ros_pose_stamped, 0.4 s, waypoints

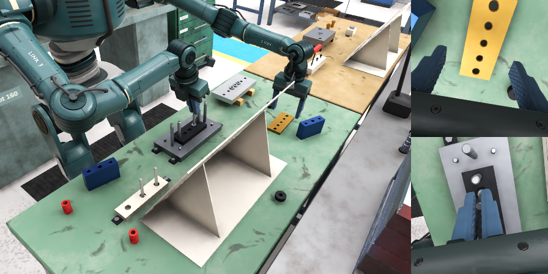R 369 110 101, 1 28 -96, 100 -1 1, 7. L 569 360 57, 0 0 -100, -100 -3 0, 76. Base. Camera 858 -526 644, -44 64 -63, 80 60 5
right_pose: {position: {x: 0.3691, y: 0.1102, z: 0.1012}, orientation: {x: -0.704, y: -0.696, z: -0.105, w: 0.098}}
right_gripper: {position: 0.0066}
left_pose: {position: {x: 0.5686, y: 0.3601, z: 0.0574}, orientation: {x: -0.718, y: 0.696, z: 0.000, w: 0.002}}
left_gripper: {position: 0.0760}
base: {forward: 0.0000, left: 0.0000, turn_left: 0.000}

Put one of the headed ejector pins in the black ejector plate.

right_pose: {position: {x: 0.3688, y: 0.1095, z: 0.0983}, orientation: {x: -0.702, y: -0.694, z: -0.119, w: 0.110}}
right_gripper: {position: 0.0000}
left_pose: {position: {x: 0.5687, y: 0.3600, z: 0.0573}, orientation: {x: -0.718, y: 0.696, z: 0.000, w: 0.002}}
